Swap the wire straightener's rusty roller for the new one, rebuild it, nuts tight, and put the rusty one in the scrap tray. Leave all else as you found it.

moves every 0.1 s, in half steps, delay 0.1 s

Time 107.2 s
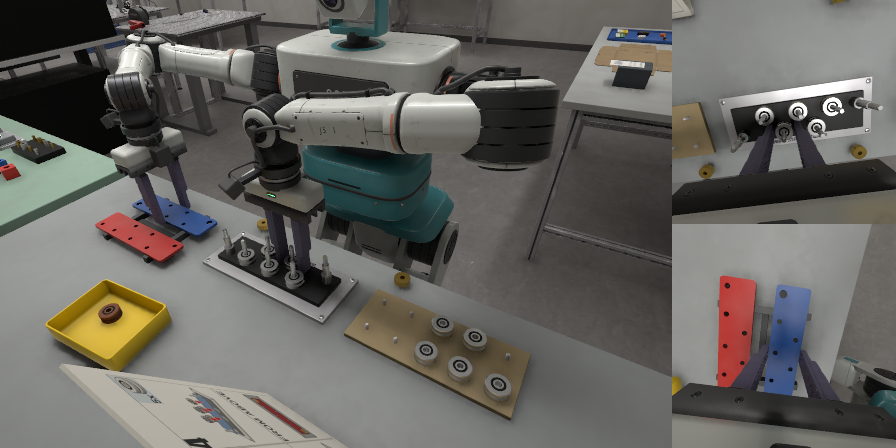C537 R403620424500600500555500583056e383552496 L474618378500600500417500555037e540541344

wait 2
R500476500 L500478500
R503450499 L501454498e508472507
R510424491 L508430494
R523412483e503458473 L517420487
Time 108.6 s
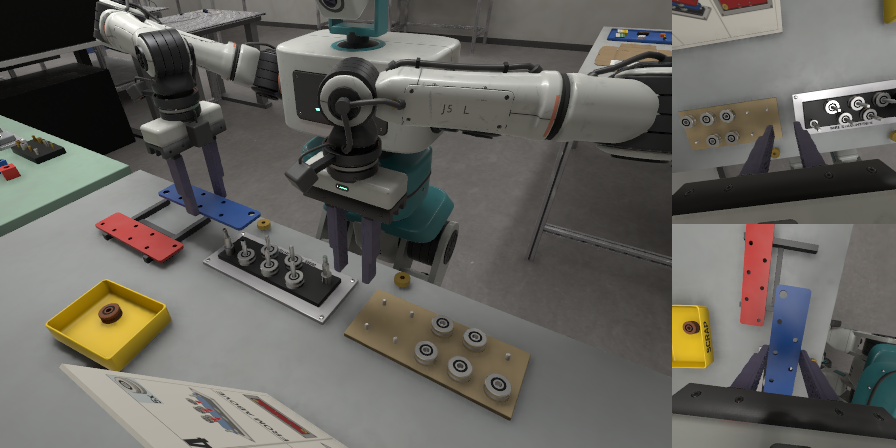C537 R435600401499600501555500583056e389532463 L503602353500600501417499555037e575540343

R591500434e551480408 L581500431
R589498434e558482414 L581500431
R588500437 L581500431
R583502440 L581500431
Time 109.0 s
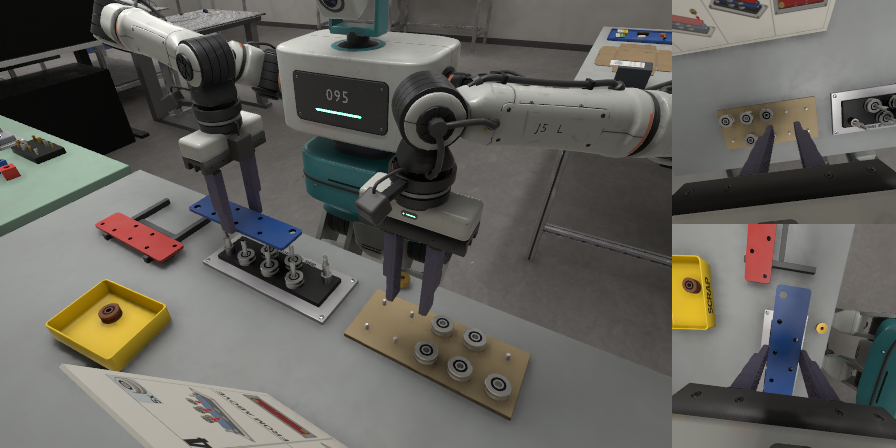C537 R457600385499600501555499583056e404527437 L523602336500600501417499555037e596547349

R558512457 L581500431
R532520475 L579504432
R512514489 L570522440e538514524
R501504496498500499500 L560540451e529516519
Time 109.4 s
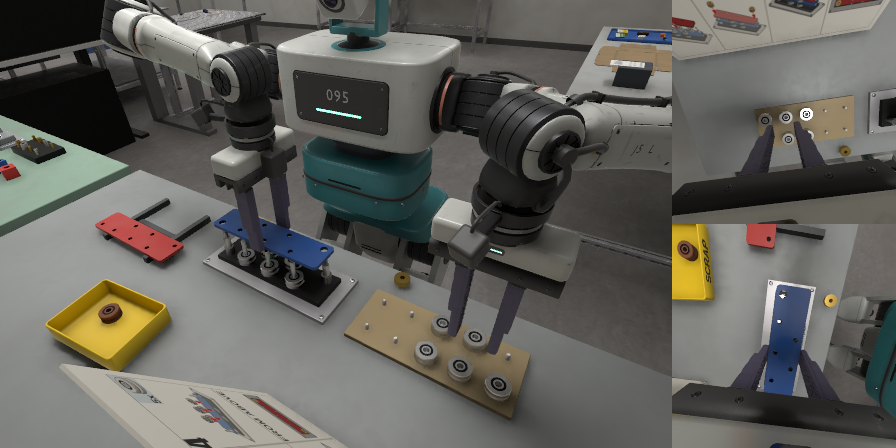C537 R466603379499600501555500583056e411528430 L538603324500600501417499555037e604552353

L536546470
L512544489
L501526498
R500498500
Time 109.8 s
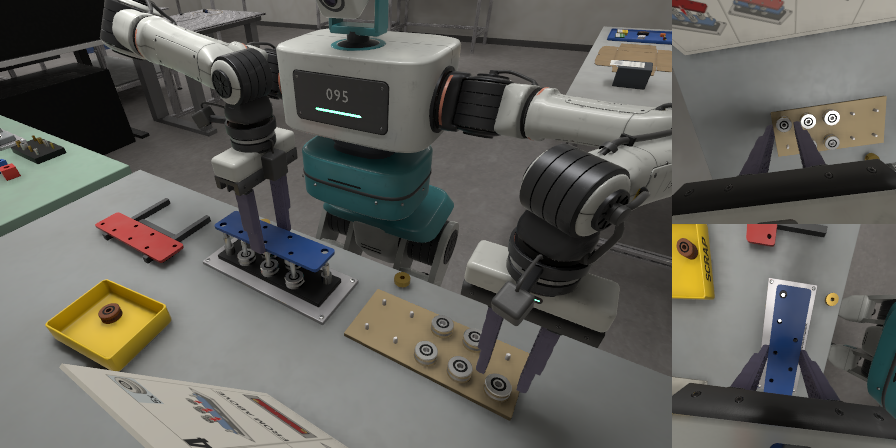C537 R466604379500600500555500583056e411528429 L545613318500600501417500555037e609555355

hold
hold
hold
R500500500 L500518500
R500502500 L500534500
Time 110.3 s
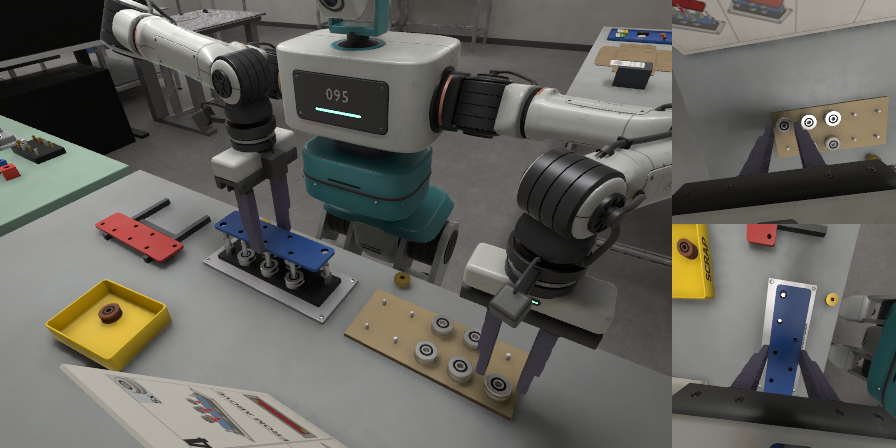C537 R466604379500600500555500583056e411528429 L544614318500600500417500555037e609556355

R500510500 L500536500
R500514500 L500528500
R500516500 L500516500
R500518500
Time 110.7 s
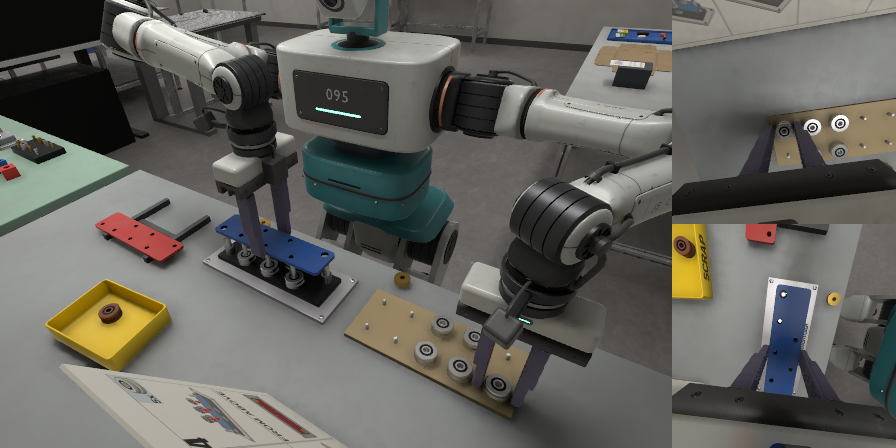C537 R466606379500600500555500583056e411529429 L545620318501600501417500555037e609557355

R499526502
R499532502
R500532500
R502526501
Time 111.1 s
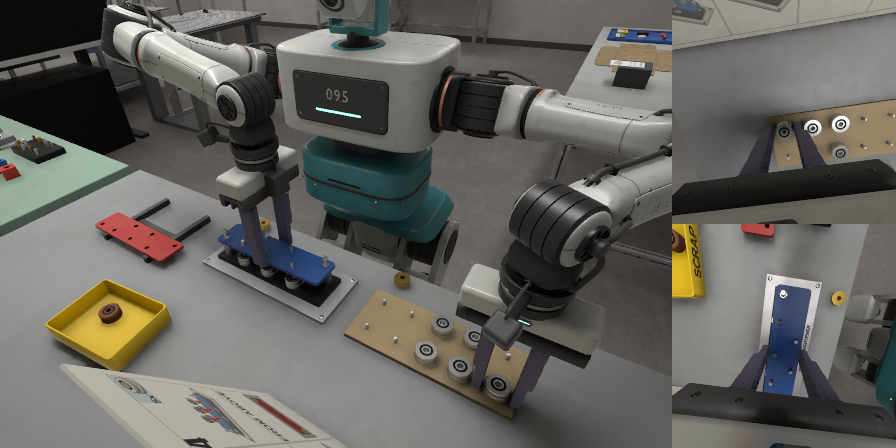C537 R466613379500600500555500583056e410532427 L544620318501600501417500555037e609557355

R500514500
R500504500
L502500501500500500463
hold
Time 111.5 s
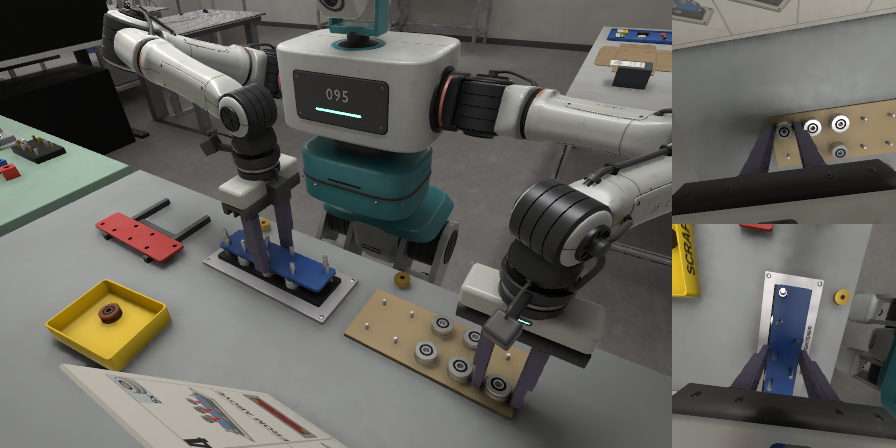C537 R466615379500600500555500583056e410533427 L544620318500600501417500555037e609557355

hold
hold
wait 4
R500502500500500500516
hold
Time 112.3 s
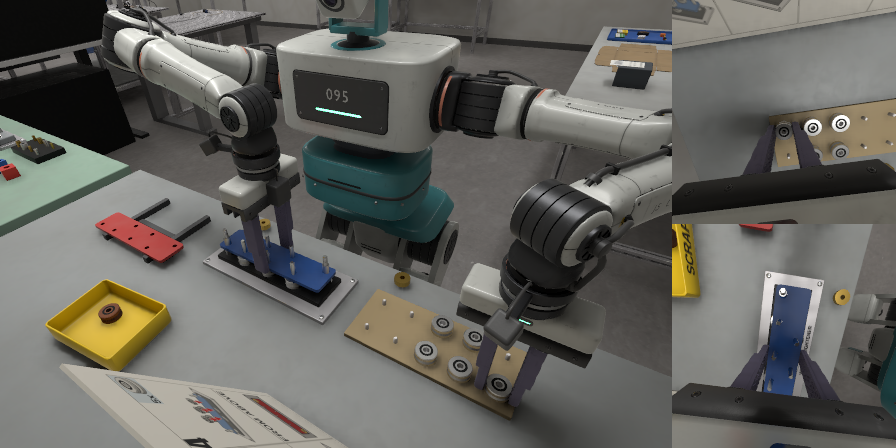C537 R466615379500600500555500583056e410533427 L545620318501600501417500555031e609557356

hold
hold
R500488500 L498490499
R500470500 L498470499
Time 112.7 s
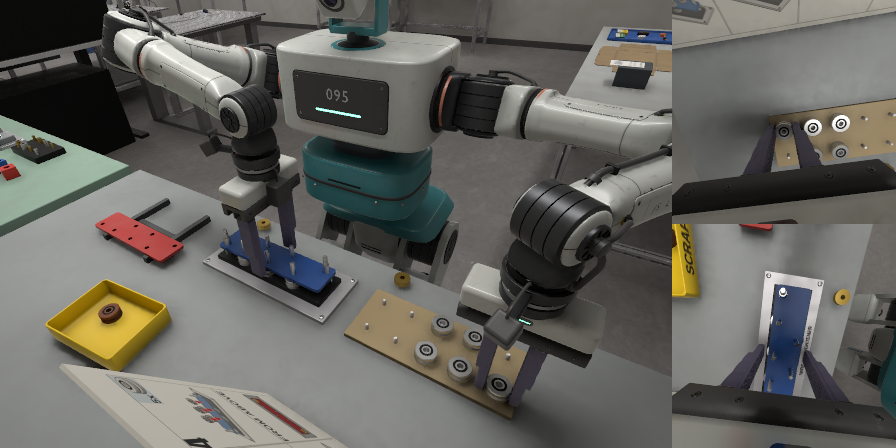C537 R466615379500600500555500583072e410533427 L545620318501600501417500555031e609557356

R492452504 L497444503
R480440510 L491420507
R457448521e473476546 L472424524e482470490
R431474535 L449448543
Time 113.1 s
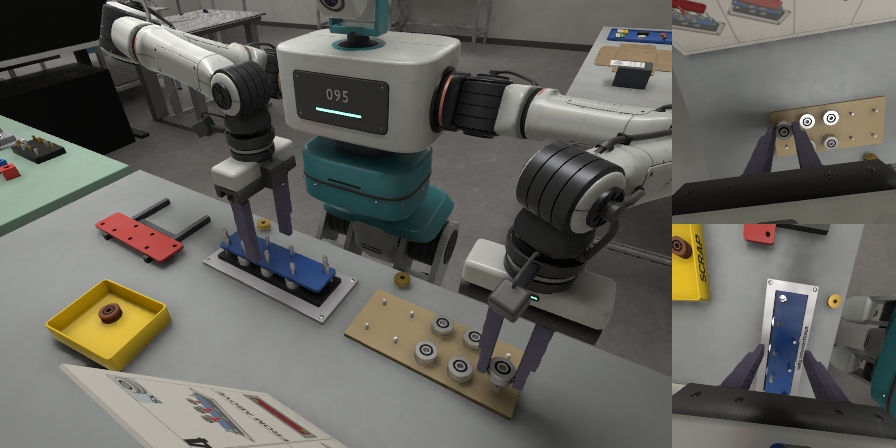C537 R464606380500600500555500583072e409529430 L544609319500600500416500555031e608555355

R415494544 L431474558
R409502547 L422490564
R409502547 L422498566
R411500547e455516580 L421500568e447474475
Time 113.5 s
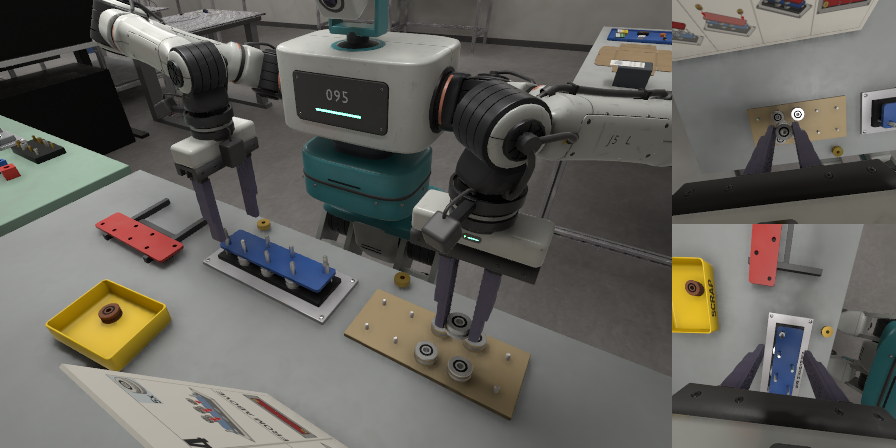C537 R447602388500600500555500583072e397530445 L530602330501600500417501555031e600549351

R410500545e461516580 L421500568e442472478
R409502542e467520577 L422500566e435472479
R407504535e470526572 L422500566
R405508528e478526562 L424500566
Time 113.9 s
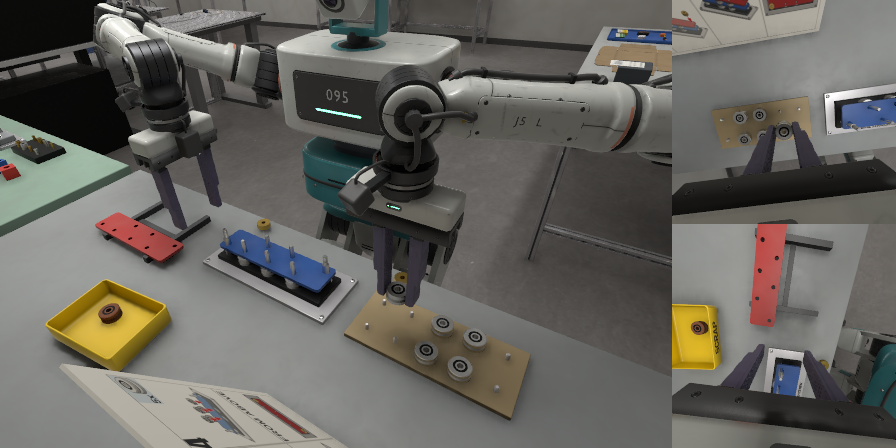C537 R425603399500600500555500583072e387536467 L511602347501600500416501555031e583542344

R404512521 L422500566
R401512516 L422500566
R404516515 L422498566
R408522514 L422498566e409478504
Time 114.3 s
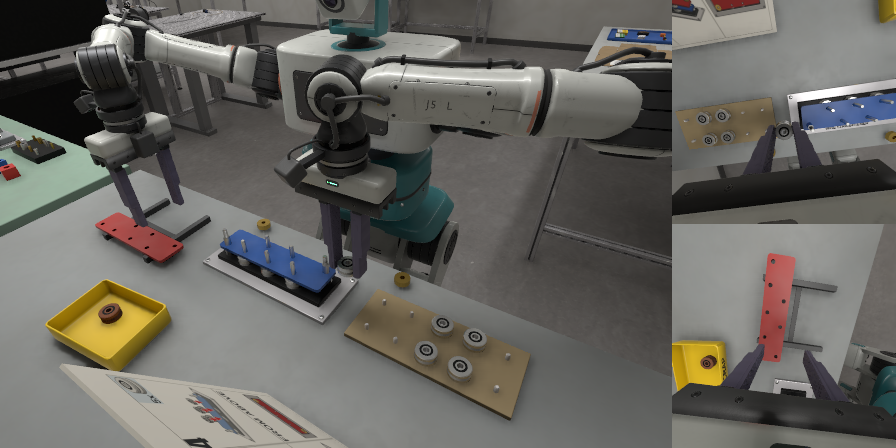C537 R403605404500600500555500583072e384542477 L494602361501600500417501555031e563537342

R430528512 L424500565e409476513
R462534506 L425500563e411480518
R487528502 L440506551
R498512499 L461516533
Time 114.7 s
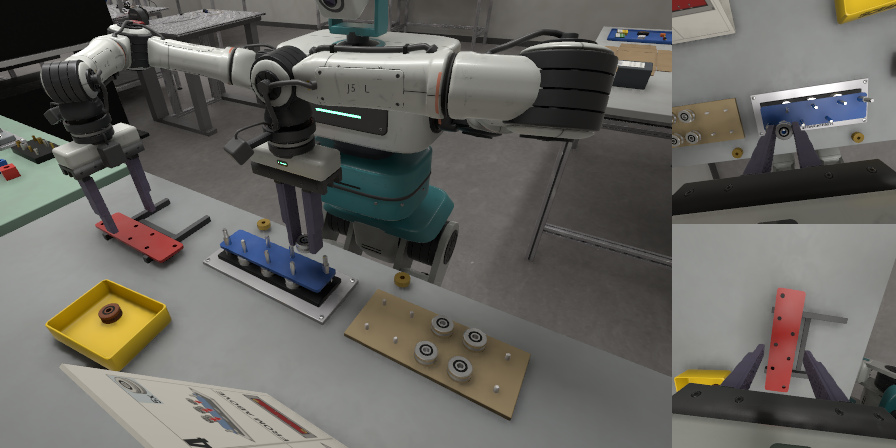C537 R391612406500600501555499583072e382546480 L477602375501600500417501555031e544533346

L482518515
hold
R500500500 L500502500
hold
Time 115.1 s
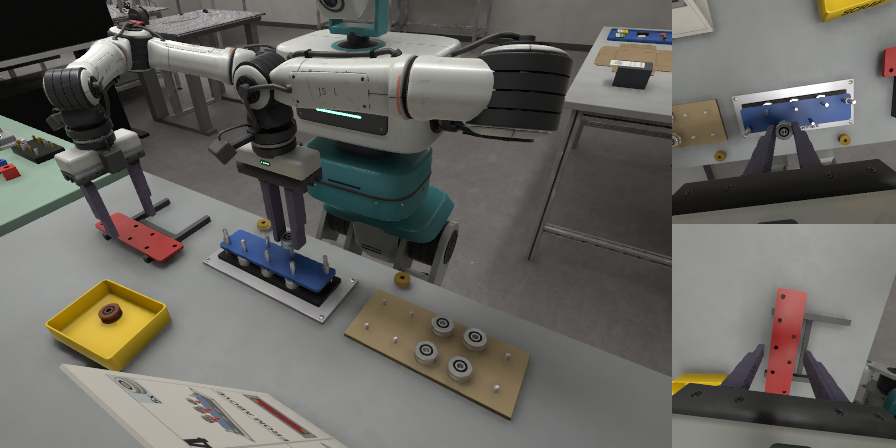C537 R391612406500600500555500583072e382546480 L474605378500600500417500555031e541534346

hold
L500500500
L500504500
L500510500
L500516500
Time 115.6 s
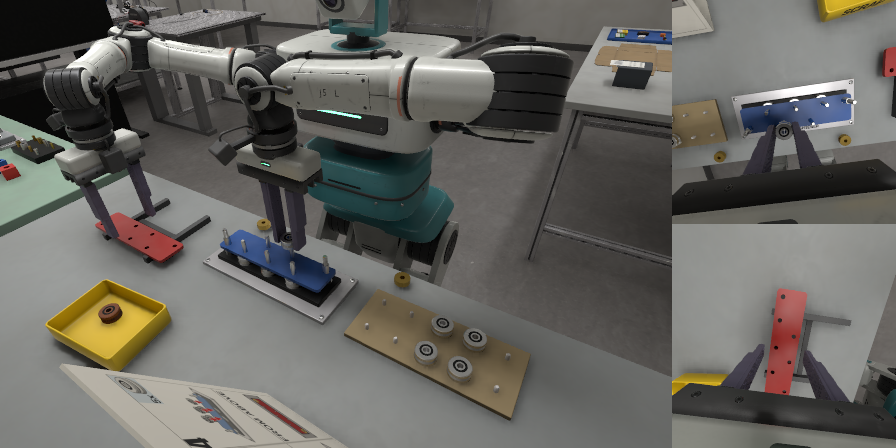C537 R391612406500600500555500583072e382546480 L474606378500600500417500555031e541535346

L500526500
L500534500
L500528500
L500514500
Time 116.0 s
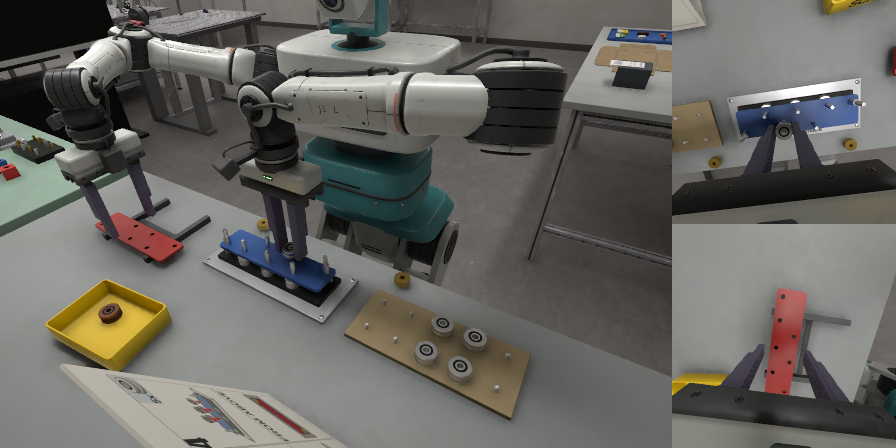C537 R391612406500600500555500583072e382546480 L474612378500600501417500555031e540538345

hold
L500502500
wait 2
L500502500500500500514
L500502500500500500505
hold
